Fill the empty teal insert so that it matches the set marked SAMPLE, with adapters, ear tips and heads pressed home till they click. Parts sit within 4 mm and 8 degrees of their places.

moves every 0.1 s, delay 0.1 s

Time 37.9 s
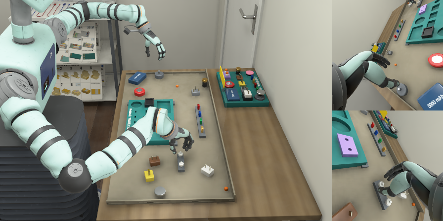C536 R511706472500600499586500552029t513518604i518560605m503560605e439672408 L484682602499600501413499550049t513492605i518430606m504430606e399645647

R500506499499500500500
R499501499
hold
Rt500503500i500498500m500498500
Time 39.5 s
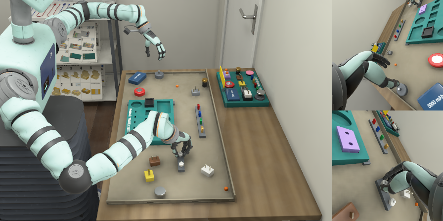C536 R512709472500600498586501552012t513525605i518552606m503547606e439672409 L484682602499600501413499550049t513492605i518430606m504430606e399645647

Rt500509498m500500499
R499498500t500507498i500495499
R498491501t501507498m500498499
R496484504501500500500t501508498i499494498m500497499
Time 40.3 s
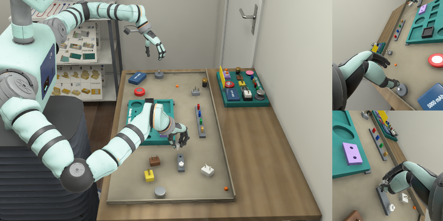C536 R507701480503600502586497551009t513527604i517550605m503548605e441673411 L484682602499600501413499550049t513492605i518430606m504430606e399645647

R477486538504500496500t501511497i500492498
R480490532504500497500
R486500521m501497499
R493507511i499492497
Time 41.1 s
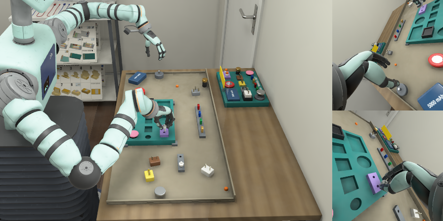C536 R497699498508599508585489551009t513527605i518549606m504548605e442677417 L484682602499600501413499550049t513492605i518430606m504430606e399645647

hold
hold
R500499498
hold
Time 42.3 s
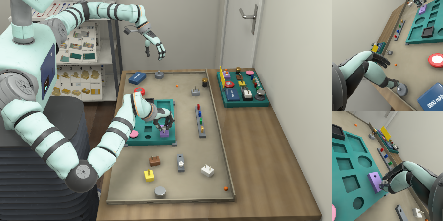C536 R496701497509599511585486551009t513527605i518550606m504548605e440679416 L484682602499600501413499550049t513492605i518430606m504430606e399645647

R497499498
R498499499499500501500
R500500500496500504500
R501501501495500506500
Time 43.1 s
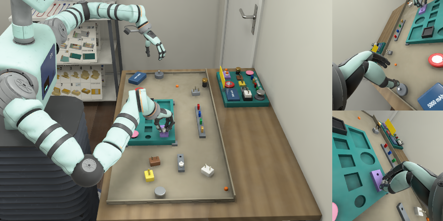C536 R496704498501600502586498551009t513527605i518550606m504548605e444677419 L484682602499600501413499550049t513492605i518430606m504430606e399645647

R499502499
hold
R499499500
Rt501510497i500492497
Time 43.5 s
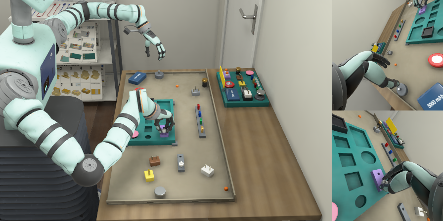C536 R496704498501600502586498551009t513527605i518550606m504548605e444677419 L484682602499600501413499550049t513492605i518430606m504430606e399645647

Rt501508498i500494498
R499500499t500503500i500498500m500499500
R499501499t500499500i499501500m500501500
Rt500498500i499501500
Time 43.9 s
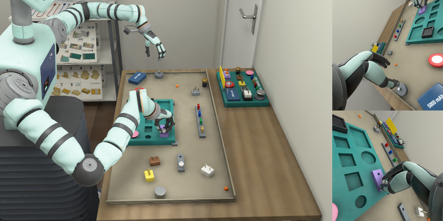C536 R496704498501600502586498551010t513527605i518551606m503549605e444677419 L484682602499600501413499550049t513492605i518430606m504430606e399645647

Rt500497500i500502500m500502500
R499500500t500496500i500502500m500503500
R500498498t500493500i500507499m500507500
R501492493500501500500t500490500i500510499m500509500
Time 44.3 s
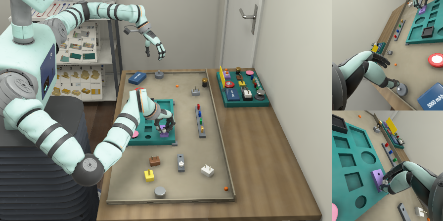C536 R497704498501600502586498551016t513524604i518554606m503553605e444677419 L484682602499600501413499550049t513492605i518430606m504430606e399645647

R504487485500503500500i500507499m500506500
R510490471500505500500t500498500i500503500m500503500
R514496460499508500500i500499500
R517499453499509500500t500502500
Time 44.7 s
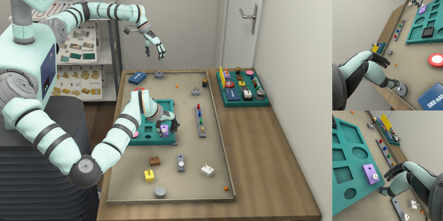C536 R501701486501600501590499544029t513518604i518560605m503559605e442673413 L484682602499600501413499550049t513492605i518430606m504430606e399645647

R519499451499509500500
R519501451498510501500
R517501453498509500500
R513502464499507500500
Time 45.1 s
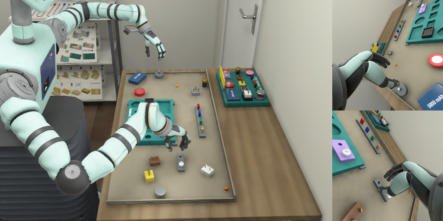C536 R510702465500600500595500532027t513519604i518559605m503559605e437669404 L484682602499600501413499550049t513492605i518430606m504430606e399645647

R508503476499505500500
R503501488
R500499496
hold
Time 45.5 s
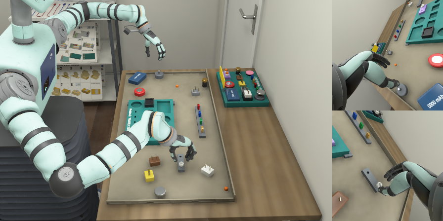C536 R512703459500600499596501527027t513519604i518559605m503559605e436669402 L484682602499600501413499550049t513492605i518430606m504430606e399645647

R499499500
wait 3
R499498501
hold
hold
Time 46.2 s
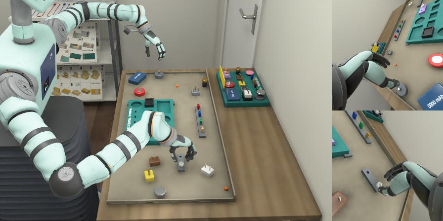C536 R512703459500600499596500527027t513519604i518559605m503559605e436669403 L484682602499600501413499550049t513492605i518430606m504430606e399645647

hold
R499505499
R498511499
R498513500
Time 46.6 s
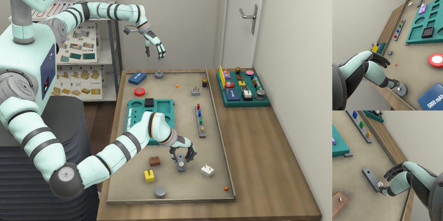C536 R512706459500600499596501527027t513519604i518559605m503559605e435670403 L484682602499600501413499550049t513492605i518430606m504430606e399645647

R498511500
R499506499
hold
hold
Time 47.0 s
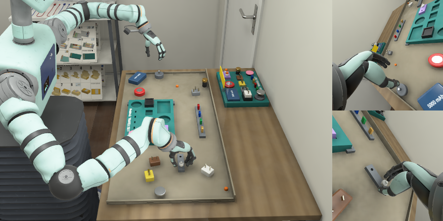C536 R512709459500600499596500527027t513519604i518559605m503559605e434672403 L484682602499600501413499550049t513492605i518430606m504430606e399645647

Rt500502500i500498500m500497500
R499499500t500505500i500496500m500495500
R499500500m500495500
Rt499504500i500496500m500495500
Rt499504500i500496500m500495500
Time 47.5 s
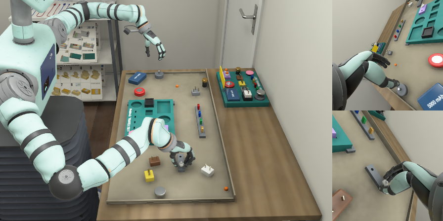C536 R512709459500600499596501527018t513524604i518555605m503554605e434672403 L484682602499600501413499550049t513492605i518430606m504430606e399645647

Rt500504500i500496500m500495500
Rt500504500i500496500m500495500
Rt500504500i500496500m500495500
Rt500499500i500496500m500500499
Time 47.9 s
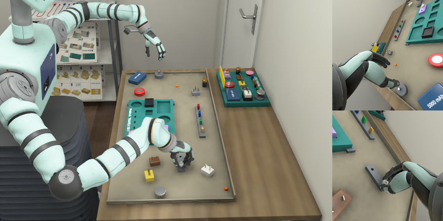C536 R512709459500600499596500527011t513526605i518551605m503549606e434672403 L484682602499600501413499550049t513492605i518430606m504430606e399645647

Rt500503499i500499500m500498499
R499499499t501508498i500498499m500497499
Rt501512497i500496498m500496499
R499497499t501509498i500496499
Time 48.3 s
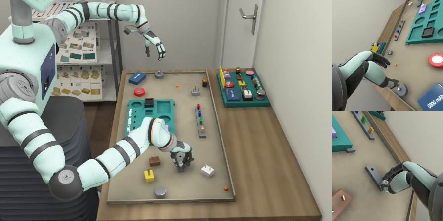C536 R512709459500600499596500527009t513528605i518550605m503549606e434672403 L484682602499600501413499550049t513492605i518430606m504430606e399645647

R498491501
R497485505m501496498
R494483518499500500500t500508498i499495498
R489484533498500501500
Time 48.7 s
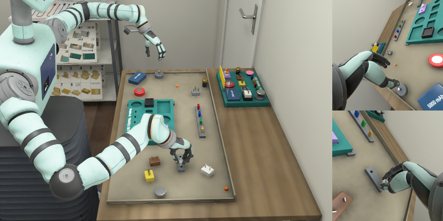C536 R511705463500600498596501527009t513528605i518550605m504549606e436670404 L484682602499600501413499550049t513492605i518430606m504430606e399645647

R486485543498500502500
R485484548497500503500t500510497m500496498
R485485549497500503500t500511496i500494498m500495498
R485485549498500503500t500512496
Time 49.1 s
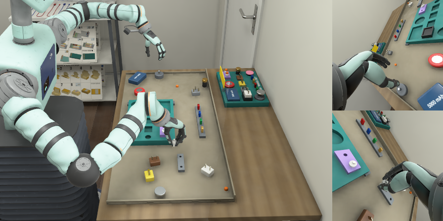C536 R504699483496600494596505527009t513528605i518550605m503549605e447669416 L484682602499600501413499550049t513492605i518430606m504430606e399645647

R485486548498500503500e523497538
R486487544498500502500i499494498e520496538
R488495536498500502500t500511497e514498532
R490505526
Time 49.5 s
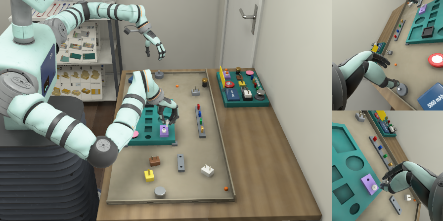C536 R499695502493599490596510526008t513528604i518550605m503549606e455668431 L484682602499600501413499550049t513492605i518430606m504430606e399645647

R493512515500499501500
R497514505t500509497i499495498
R499509500t500507498i499496499m500496499
hold
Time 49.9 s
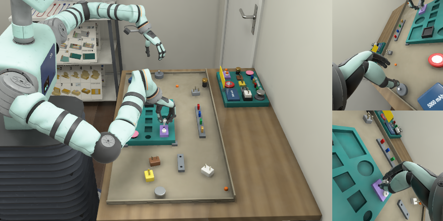C536 R497700507492599490596511527009t513528605i518550605m503549606e455671435 L484682602499600501413499550049t513492605i518430606m504430606e399645647

hold
Rm501496498
hold
hold
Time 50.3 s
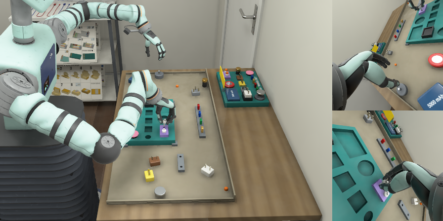C536 R497700507492599490596511527009t513528605i517550605m503549606e455671435 L484682602499600501413499550049t513492605i518430606m504430606e399645647

hold
R499498498
hold
hold
hold
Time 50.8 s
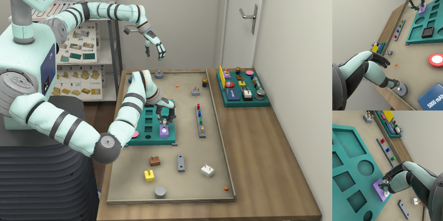C536 R497700506492599490596511527009t513528605i517550605m504549606e455671434 L484682602499600501413499550049t513492605i518430606m504430606e399645647

R498500498499500499500
R497501497499500498500
R497500498
R498500499
R500500500
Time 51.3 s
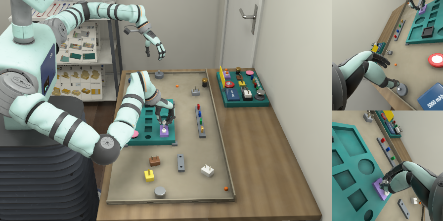C536 R497701506493599489596509527009t513528605i517550605m504549606e454671434 L484682602499600501413499550049t513492605i518430606m504430606e399645647

hold
R500499500501500499500t499508497
R500499500502500498500
R498500499503500497500
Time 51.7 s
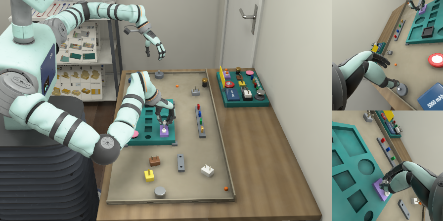C536 R497701506494599490596508527009t513528604i517550605m504549606e454672434 L484682602499600501413499550049t513492605i518430606m504430606e399645647

R497500497505500495500
R497501497506500495500
R497503497505500496500
R498504497
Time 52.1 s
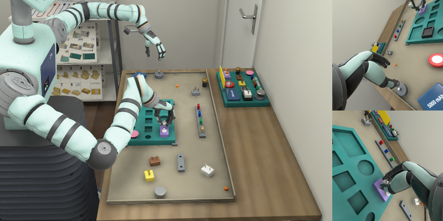C536 R496702506501600497596500528009t513528604i517550605m504549606e451675430 L484682602499600501413499550049t513492605i518430606m504430606e399645647

R498505497
hold
R499500499
hold
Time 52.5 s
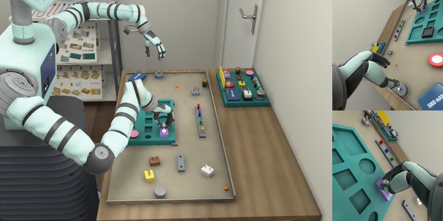C536 R496704505502600498596499528009t513528604i517550605m504549606e450676429 L484682602499600501413499550049t513492605i518430606m504430606e399645647

hold
R499500499t500506499i500497499m500497499
Rt500502500i500499500m500499500
Rt500499500i500501500m500501500
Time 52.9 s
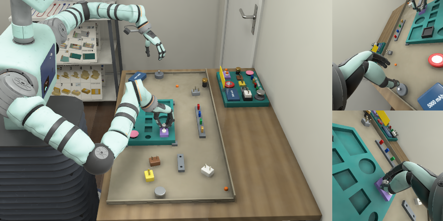C536 R496704505502600498596499528009t513528604i518550605m503549606e450676429 L484682602499600501413499550049t513492605i518430606m504430606e399645647

Ri500501500m500501500
R499499499t500498500i500502500m500502500
R499497499t500498500i500503500m500503500
R498490498500500499500t500494500i500506500m500508500
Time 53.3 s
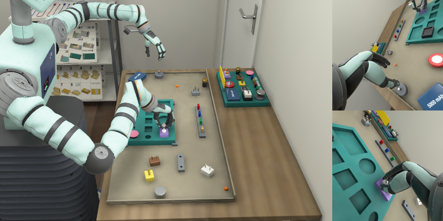C536 R496704505502600498596499528013t513525605i518552605m503550606e450676429 L484682602499600501413499550049t513492605i518430606m504430606e399645647

R498482496t500498500i500502500m500505500
R496479489500501500500t500494500i500506500m500508500
R495481479t500490500i500510500m500510500
R492488467500501500500i500510500m500509500
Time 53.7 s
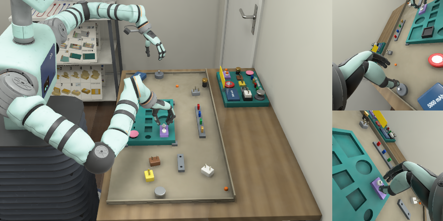C536 R495697502502600498596498527025t513521605i518557605m503558606e450672425 L484682602499600501413499550049t513492605i518430606m504430606e399645647

R490496458500501501500
R490500454500502501500
R491502454
R491503454500501501500
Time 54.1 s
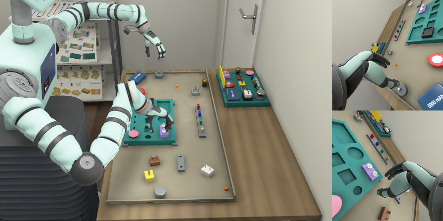C536 R492696484502600498597498525041t512513605i518566605m503566606e440670408 L484682602499600501413499550049t513492605i518430606m504430606e399645647

R491503453500502501500
R491503452500502501500
R490503452500502501500
R491504455
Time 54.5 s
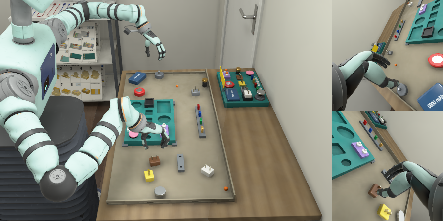C536 R488698463501600499597499523041t512512605i518566605m503566606e425664393 L484682602499600501413499550049t513492605i518430606m504430606e399645647

R492505462
R494508474500501500500
R496509485
R498505494
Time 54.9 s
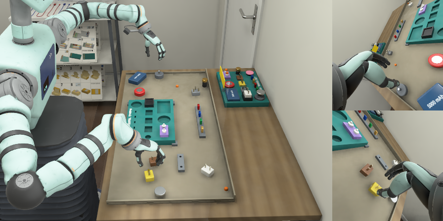C536 R485701449501600499598499521041t512512605i518566605m503566606e415660386 L484682602499600501413499550049t513492605i518430606m504430606e399645647

R499501499
hold
hold
hold
hold
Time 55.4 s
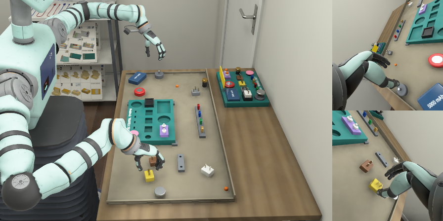C536 R485702448501600499598500521041t512512605i518566605m503566606e415660386 L484682602499600501413499550049t513492605i518430606m504430606e399645647

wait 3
R499507501500500501500
R498516502
R498519502
R498517501
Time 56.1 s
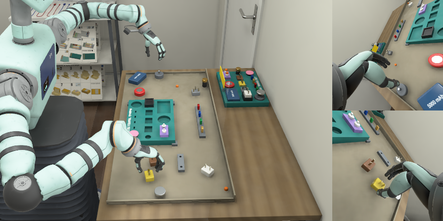C536 R485707449499600499598501521041t512512605i518566605m503566606e414664387 L484682602499600501413499550049t513492605i518430606m504430606e399645647

R498509500
hold
R499499500
Rt500504500i500497500m500496500
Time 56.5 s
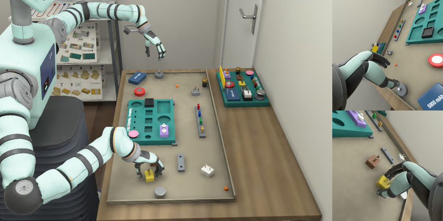C536 R485711449500600499598501521041t512512605i518566605m503566606e414666387 L484682602499600501413499550049t513492605i518430606m504430606e399645647

Rt500506500i500495500m500494500
R499499500i500495500
Rt500505500i500494500m500494500
Rt500505500i500494500m500494500
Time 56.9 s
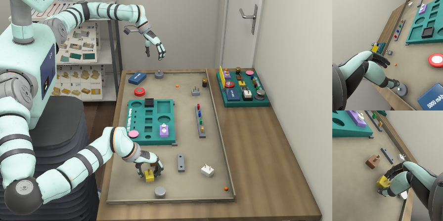C536 R485711449500600499598501521029t513518605i518560606m503560606e414666388 L484682602499600501413499550049t513492605i518430606m504430606e399645647

Ri500494500m500494500
Rt500499500i500494500m500499499
Rt501508498i500495498m500497498
Rt501516496i500492497m500495498
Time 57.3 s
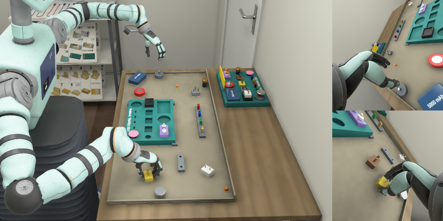C536 R485711449500600499598501521025t513518605i518556606m503556605e414666388 L484682602499600501413499550049t513492605i518430606m504430606e399645647

Rt502523493i499489496m500493498
hold
Ri499488496m501492497
Ri500487496
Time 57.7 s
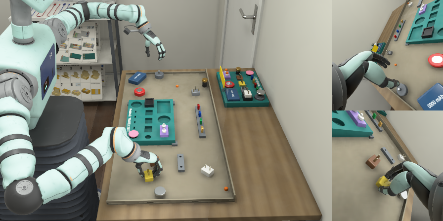C536 R485711449500600499598501521023t513521604i517556605m503556605e414666388 L484682602499600501413499550049t513492605i518430606m504430606e399645647

hold
R500497499
R499491500
R499483501
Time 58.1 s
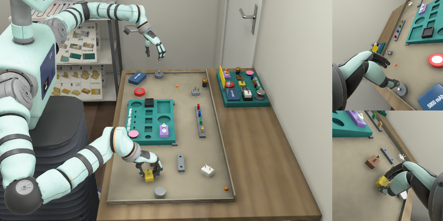C536 R485710449500600499598501521023t513521604i518556605m504556605e414665387 L484682602499600501413499550049t513492605i518430606m504430606e399645647

R499475504
R498471509500501500500
R498477523501502499500
R497487538502503498500
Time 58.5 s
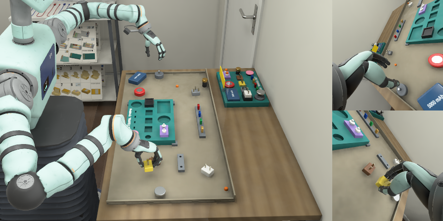C536 R484700455500600500598500520023t513521604i518556605m504556605e419662388 L484682602499600501413499550049t513492605i518430606m504430606e399645647

R497495546502504498500
R497499550502504498500
R496499552503504498500
R494498553503504498500
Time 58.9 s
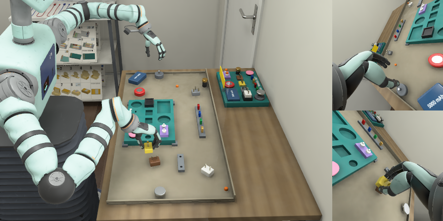C536 R483699476503600503599496513023t513521604i518556605m504556605e433672402 L484682602499600501413499550049t513492605i518430606m504430606e399645647

R494498552503504498500e528523548
R495499552503504497500
R496500552503504497500
R497500551503504498500
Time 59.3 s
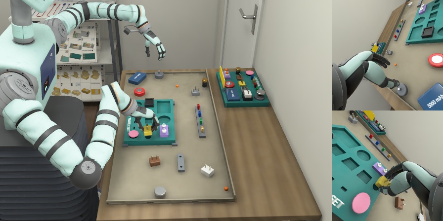C536 R481699500507600506600493507023t513521604i518556605m504556605e444681424 L484682602499600501413499550049t513492605i518430606m504430606e399645647

R497501548503503498500
R496503542502503498500
R496506529502502498500
R497508516502501499500
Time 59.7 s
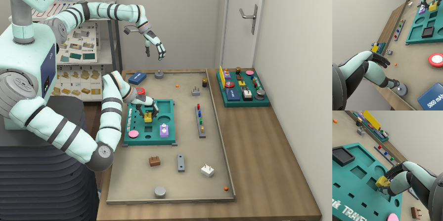C536 R480702518510599508599490502023t513521604i518556605m504556605e447685443 L484682602499600501413499550049t513492605i518430606m504430606e399645647

R498505506e501499505
hold
R500498499
hold
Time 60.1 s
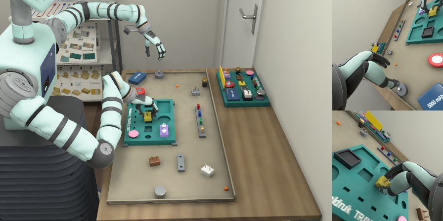C536 R480703520510599510599490501023t513521604i518556605m504556605e448685444 L484682602499600501413499550049t513492605i518430606m504430606e399645647

hold
R501501499499499499500
R502504498497499499500
R501504498498499499500
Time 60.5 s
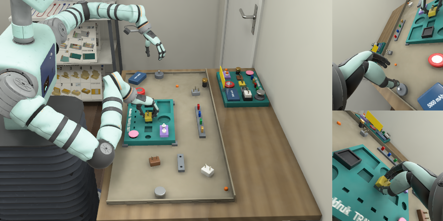C536 R481704520511599508599489502023t513521604i518556605m504556605e448685444 L484682602499600501413499550049t513492605i518430606m504430606e399645647

R499502499
R498500498
R497499497
R497499497499500501500
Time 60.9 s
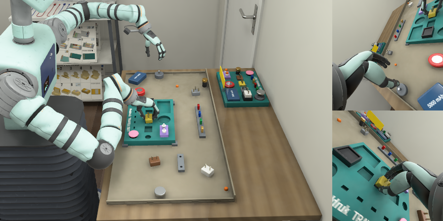C536 R481705520511599507599489503023t513521604i518556605m504556605e448685443 L484682602499600501413499550049t513492605i518430606m504430606e399645647

R498500498498500502500
R500501500496500504500
R501502500494500506500
R501501501494500506500
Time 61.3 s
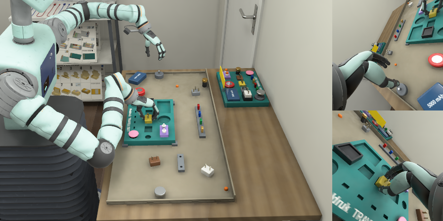C536 R481706520505600501600495504023t513521604i518556605m504556605e448685446 L484682602499600501413499550049t513492605i518430606m504430606e399645647

R501500501495500504500
R501499500497500502500
R500499500
hold
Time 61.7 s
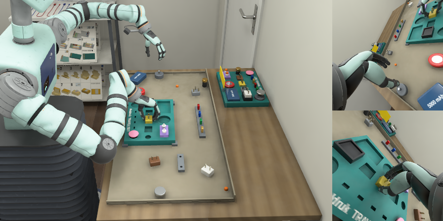C536 R481707520501600496600499504023t513521604i518556605m504556605e449684449 L484682602499600501413499550049t513492605i518430606m504430606e399645647

hold
R500500499t502516496i500491497m499494498 L500504503500497500500
Rt500505499i500497499m500498499 L502511508500494500500t500503500i500497500m500497500
R499500500t500499500i500501500m500501500 L504521514500491500500t500504500i500496500m500496500
